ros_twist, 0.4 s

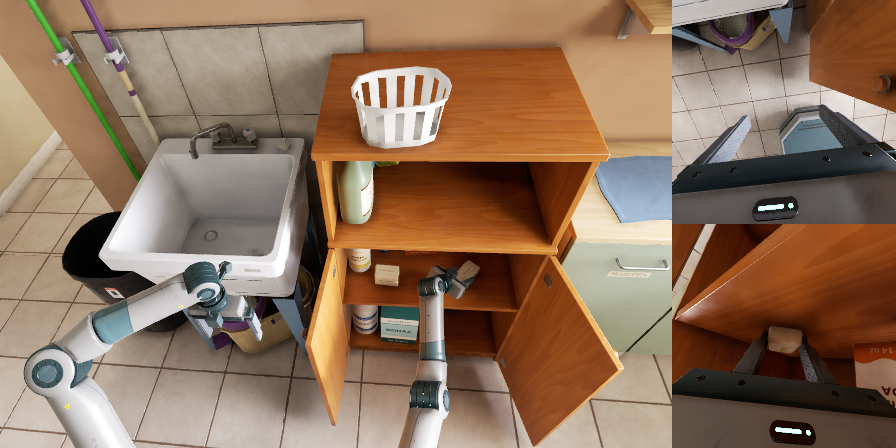R 944 -502 22, 61 -52 -60, 65 76 0, 55. L 514 178 351, 0 0 -100, 0 -100 0, 128. Camera 43 -238 1385, 63 13 -76, 10 -99 -9

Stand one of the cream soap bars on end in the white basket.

right_twist: {linear: {x: -0.058, y: 0.051, z: 0.087}, angular: {x: 0.02, y: -0.01, z: -0.05}}
right_gripper: {position: 0.045}
left_twist: {linear: {x: 0.000, y: 0.000, z: 0.000}, angular: {x: 0.00, y: 0.00, z: 0.00}}
left_gripper: {position: 0.128}
